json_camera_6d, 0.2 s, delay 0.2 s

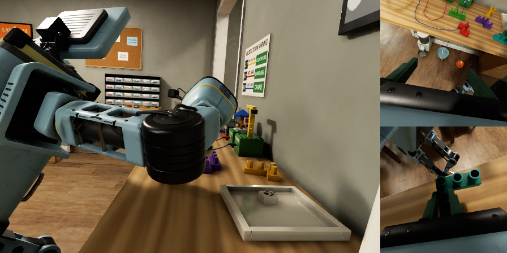R -86 57 681, -70 69 18, 10 -15 98, 22. L -488 -191 1039, 68 71 18, 8 17 -98, 110. Base. Camera 269, 6 -99 -16
{"right": {"position": [-0.086, 0.057, 0.681], "rotation": [-0.702, -0.711, -0.035, 0.102, -0.148, 0.984], "gripper": 0.022}, "left": {"position": [-0.488, -0.191, 1.039], "rotation": [0.732, -0.679, -0.051, 0.085, 0.165, -0.983], "gripper": 0.110}, "base": [0.000, 0.000, 0.000]}

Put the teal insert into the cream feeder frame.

{"right": {"position": [-0.078, 0.049, 0.679], "rotation": [-0.690, -0.722, 0.041, 0.203, -0.139, 0.969], "gripper": 0.010}, "left": {"position": [-0.488, -0.191, 1.039], "rotation": [0.732, -0.679, -0.051, 0.085, 0.165, -0.983], "gripper": 0.110}, "base": [0.000, 0.000, 0.000]}
